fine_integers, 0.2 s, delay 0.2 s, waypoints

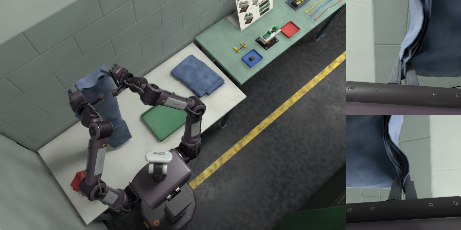R 547 -76 1029, 91 31 -29, 30 1 95, 7. L 553 87 1028, 94 -8 -32, -32 0 -95, 7. Base. Camera -170 116 2206, 27 -24 -93, -63 -77 1
54717,-7622,102933,12967,16598,13086,667,55319,8737,102794,-14157,15060,-11055,739,0,0,0

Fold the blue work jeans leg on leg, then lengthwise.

54785,-7660,102974,12967,16652,13153,515,55379,8735,102868,-14096,14974,-11135,511,63,2,0
